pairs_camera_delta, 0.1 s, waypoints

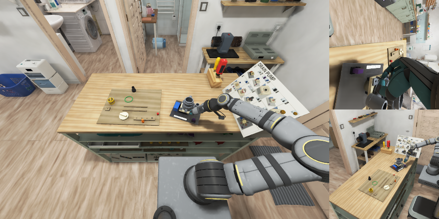R 183 14 718, -2 5 100, -96 27 -3, 0, tips 15 29 90, 16 46 92, 6 37 58. Base. Head 0 53. Camera 676, 0 -60 -80

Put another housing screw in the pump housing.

position x=-12 y=-9 z=+15 rotation rx=+1.3 ry=-0.1 rz=-0.3 grip=+1 thumb thumb_x=+0 thumb_y=+3 thumb_z=-1 index index_x=+0 index_y=-2 index_z=-1 middle middle_x=+0 middle_y=+0 middle_z=+1 | base forward=+0 left=+1 turn_left=+0.0 | head pan=+0.1 tilt=+0.0
